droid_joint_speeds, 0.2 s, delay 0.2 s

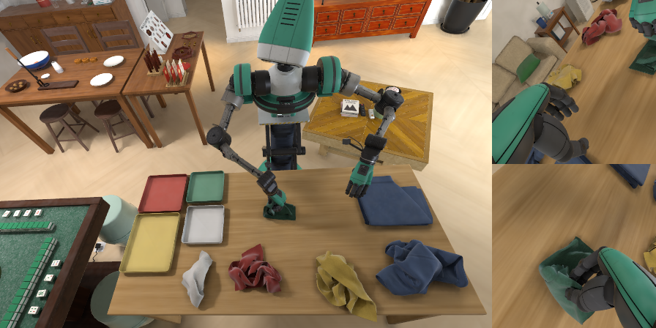R joints 65 27 -66 79 72 -82 -42, 514 -95 81, -2 -39 -92, 5 92 -39, 3, tips 15 40 124, 20 58 125, 4 58 125, -13 53 121, -28 56 109. L joints 50 65 -43 109 72 -63 6, 516 248 194, 0 0 -100, -87 50 0, 44, tips 15 -17 124, 21 -76 125, 4 -77 125, -12 -76 122, -28 -79 109. Torso joints 281. Base. Camera 1068 -118 1108, -61 -8 -79, -1 100 -9

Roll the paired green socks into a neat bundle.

[0.01, -0.02, -0.01, 0.01, -0.02, -0.01, 0.02, 1.00, 0.000, 0.000, 0.000, 0.000, 0.000, 0.000, 0.000, 0.000, 0.000, 0.000, 0.000, 0.000, 0.000, 0.000, 0.000, 0.00, 0.00, 0.00, 0.00, 0.00, 0.00, 0.00, 0.54, 0.000, 0.000, 0.000, 0.000, 0.000, 0.000, 0.000, 0.000, 0.000, 0.000, 0.000, 0.000, 0.000, 0.000, 0.000, 0.000, 0.000, 0.000, 0.00]
